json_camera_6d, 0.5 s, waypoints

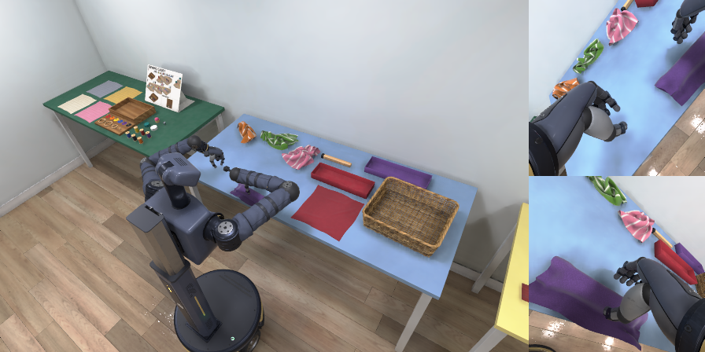R -61 70 1795, 10 73 68, 65 -56 51, 58, tips 15 11 124, 21 84 125, 4 83 125, -12 84 122, -28 86 109. L -266 -66 1868, 4 75 66, -83 39 -39, 12, tips 15 -28 124, 15 -66 125, 7 -43 74, -10 -40 66, -21 -39 59. Base. Camera 1336, -10 -72 -69
{"right": {"position": [-0.061, 0.070, 1.795], "rotation": [-0.752, -0.391, 0.530, 0.651, -0.564, 0.507], "gripper": 0.058, "thumb": [0.015, 0.011, 0.124], "index": [0.021, 0.084, 0.125], "middle": [0.004, 0.083, 0.125], "ring": [-0.012, 0.084, 0.122], "little": [-0.028, 0.086, 0.109]}, "left": {"position": [-0.266, -0.066, 1.868], "rotation": [0.549, 0.530, -0.647, -0.835, 0.389, -0.390], "gripper": 0.012, "thumb": [0.015, -0.028, 0.124], "index": [0.015, -0.066, 0.125], "middle": [0.007, -0.043, 0.074], "ring": [-0.010, -0.040, 0.066], "little": [-0.021, -0.039, 0.059]}, "base": [0.000, 0.000, 0.000]}

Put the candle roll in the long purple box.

{"right": {"position": [-0.057, 0.099, 1.824], "rotation": [-0.752, -0.394, 0.529, 0.651, -0.570, 0.502], "gripper": 0.058, "thumb": [0.015, 0.010, 0.124], "index": [0.021, 0.084, 0.125], "middle": [0.004, 0.083, 0.125], "ring": [-0.012, 0.084, 0.121], "little": [-0.028, 0.087, 0.109]}, "left": {"position": [-0.268, -0.068, 1.868], "rotation": [0.544, 0.533, -0.648, -0.838, 0.385, -0.387], "gripper": 0.012, "thumb": [0.015, -0.027, 0.124], "index": [0.015, -0.065, 0.125], "middle": [0.007, -0.043, 0.074], "ring": [-0.010, -0.041, 0.065], "little": [-0.021, -0.039, 0.059]}, "base": [0.000, 0.000, 0.000]}
